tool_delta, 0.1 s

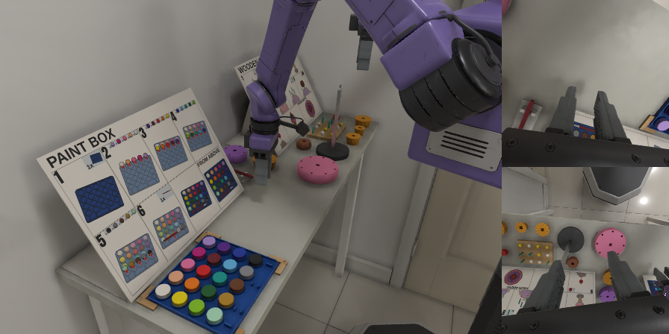R 291 246 970, 0 100 0, -23 0 -97, 60. L 29 478 777, -2 100 -5, -27 -5 -96, 27. Base. Camera 1335, 0 50 87, 100 0 0

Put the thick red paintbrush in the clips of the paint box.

R500500500 L475452498499500517497 B500500500
